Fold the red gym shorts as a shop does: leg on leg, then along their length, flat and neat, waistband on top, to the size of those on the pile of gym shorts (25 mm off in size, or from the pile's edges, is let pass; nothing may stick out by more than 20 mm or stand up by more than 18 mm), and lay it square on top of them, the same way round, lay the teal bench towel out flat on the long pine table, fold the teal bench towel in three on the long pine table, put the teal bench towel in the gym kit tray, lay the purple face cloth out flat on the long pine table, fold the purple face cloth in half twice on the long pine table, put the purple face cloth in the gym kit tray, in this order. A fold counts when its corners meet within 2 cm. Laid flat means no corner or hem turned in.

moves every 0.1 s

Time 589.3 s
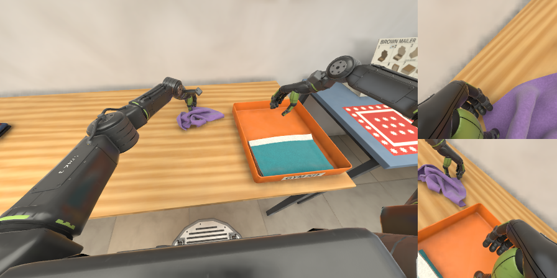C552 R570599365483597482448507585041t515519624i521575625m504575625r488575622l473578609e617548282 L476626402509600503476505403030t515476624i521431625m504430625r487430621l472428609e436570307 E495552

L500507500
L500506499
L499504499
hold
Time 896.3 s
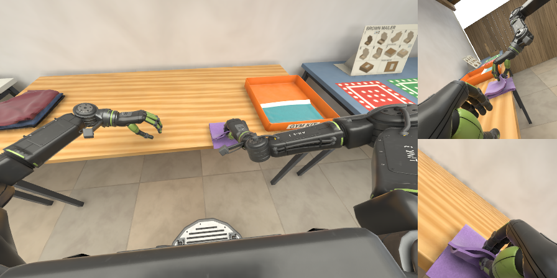C552 R516621350482588543478453586002t515542623i520559626m504558625r488553621l473555609e601558301 L443610341555584494420550467031t515476624i521430625m504430625r487430622l472427609e376574267 E495552

R501502494507500502500e500509499
R501503494507500502500
R501504495508500502500
R502504495507500502500
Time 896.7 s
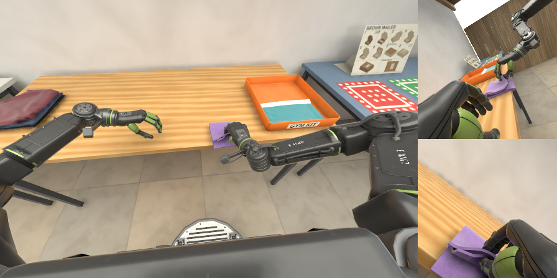C552 R516622348479582553480444580002t515542623i520559626m504558625r488553621l473555609e601562301 L443609341554584494420550467031t515476624i521430625m504430625r487430622l472427609e376574267 E495552

R502505496506500501500
R501504497506500501500
R500504498506500501500
R501504498505500501500
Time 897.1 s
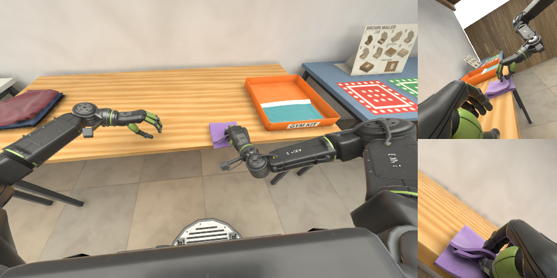C552 R516624348478577560481437575002t515542623i520559626m504558625r488553621l473555609e601567300 L443609341554584494420550467031t515476624i521430625m504430625r487430622l472427609e376574267 E495552

hold
hold
R500499499
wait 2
R501497499
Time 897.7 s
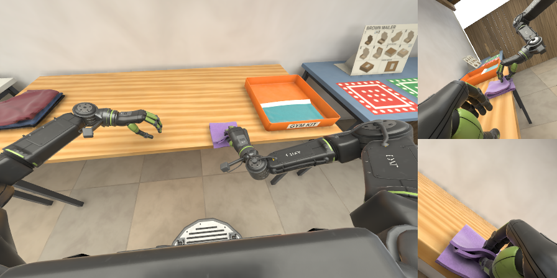C552 R516624347478577560481436574002t515542623i520559626m504558625r488553621l473555609e601568300 L443609341554584494420550467031t515476624i521430625m504430625r487430622l472427609e376574267 E495552

R501496499
R501495499
R500495498
R500496497
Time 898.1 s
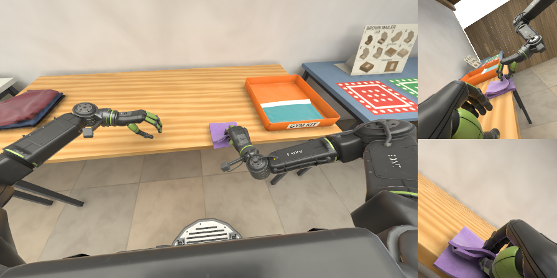C552 R516623347478577560481436574002t515542623i520559626m504558625r488553621l473555609e601567299 L443609341554584494420550467031t515476624i521430625m504430625r487430622l472427609e376574267 E495552

R501497497
R501499497501500500500
R501500497
R501502496501500501500
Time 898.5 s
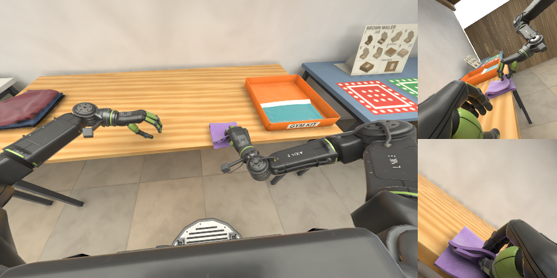C552 R516622346478576561481435574002t515542623i520559626m504558625r488553621l473555609e602568299 L443609341555584494420550467031t515476624i521430625m504430625r487430622l472427609e376574267 E495552

R501502497502500501500
R501502498e498501501
R501502498501500500500e498499502
R501501498
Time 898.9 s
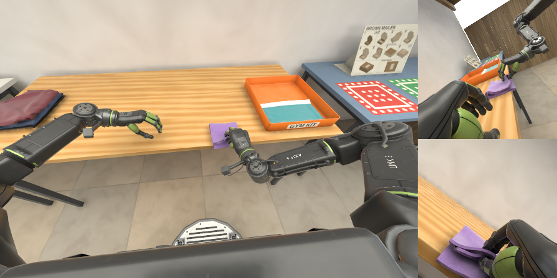C552 R517624346477575562482434573002t515542623i520559626m504558625r488553621l473555609e601569299 L443610341554584494420550467031t515476624i521430625m504430625r487430622l472427609e376574267 E495552

R500502498501500500500
hold
hold
hold
R501498500
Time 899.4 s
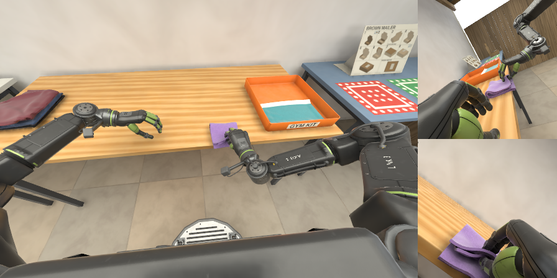C552 R517625345477574563482433572002t515542623i520559626m504558625r488553621l473555609e601570299 L443609341555584494420550467031t515476624i521430625m504430625r487430622l472427609e376574267 E495552

R501498501t502514495i500489496
R500498501500501500500t501509497i500491497m500497499r500501500l500501500
R500498501500502500500t500499500i500496499m500499500r500505500l499505500
R500498500t500493501i500500499m500501500r500507500l500507500
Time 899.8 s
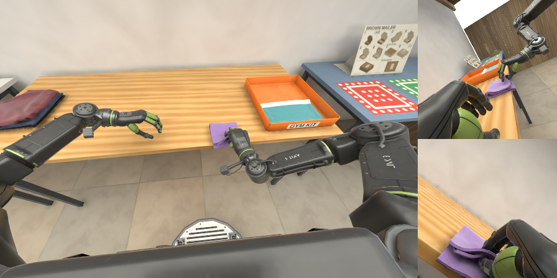C552 R517624346478574563483433573003t515541623i521559626m504559626r488555621l472557609e601570300 L443609341554584494420550467031t515476624i521430625m504430625r487430622l472427609e376574267 E495552

R500497500500501500500t499490501i500502499m500503499r500508500l500507500
R500497500501501500500t499490501i500503499m501504499l500505500
R500497500501501500500t500491501i500506500m500506500r500506500l500506500
R500497500500501500500t500496500i500504500
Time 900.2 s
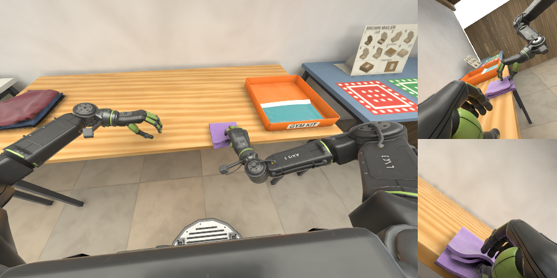C552 R516623346479574564484433572019t515529624i521563625m504563625r488563621l473565609e600570300 L443609341554584494420550467031t515476624i521430625m504430625r487430622l472427609e376574267 E495552

R500496500t500496500i500505500m500505500r500506500l500506500
Rm500503500
R501497499t500495500i500505500m500505500r500505500l500505500
R501497499
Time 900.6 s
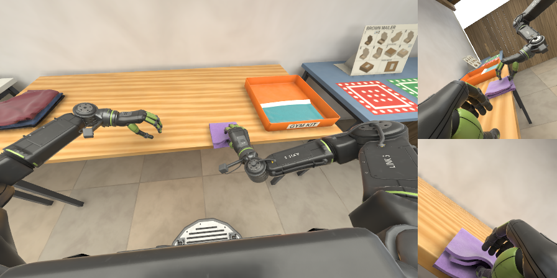C552 R516622347479574564484433573028t515526624i521568625m504569625r488569621l472571609e600569300 L443609341555584494420550467031t515476624i521430625m504430625r487430622l472427609e376574267 E495552

R501497499t500495500i500505500m500505500r500505500l500505500
R501497497
R501497495t500495500i500505500m500505500r500505500l500505500
R501497493m500503500
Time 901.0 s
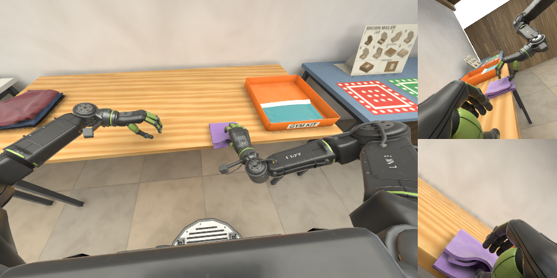C552 R517621345479574564484433573038t515521624i521573625m504574625r488574621l472576609e601569300 L443609341555584494420550467031t515476624i521430625m504430625r487430622l472427609e376574267 E495552

R501498492t500496500i500503500m500503500r500503500l500503500
R501499491
R502499491501500501500i500502500m500502500r500502500l500502500
R502499491502500501500
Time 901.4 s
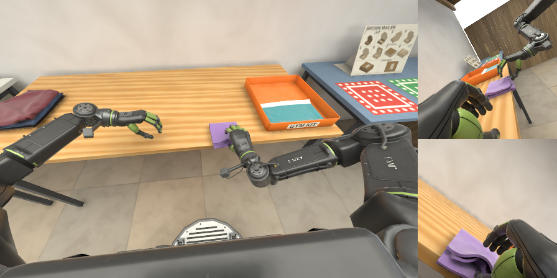C552 R517621342479573565485432572043t514518624i521576625m504576625r487577621l472579609e601570299 L443609341555584494420550467031t515476624i521430625m504430625r487430622l472427609e376574267 E495552

R502499491t501498500e499501500
R502499491501500500500m500501500l500501500
R501499491501500500500i500501500r500501500l500501500
R501500491501500500500t500499500
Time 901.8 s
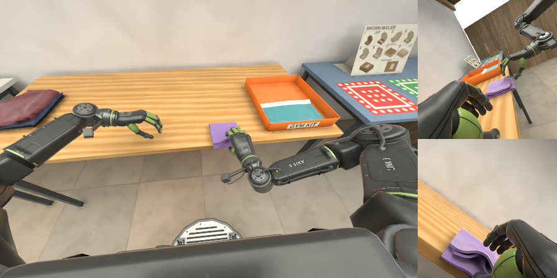C552 R518621338479572566485431571046t515516624i521577625m504577625r487578621l472580609e602571298 L443609341555584494420550467031t515476624i521430625m504430625r487430622l472427609e376574267 E495552

R501499492
R501499495501500500500
hold
hold
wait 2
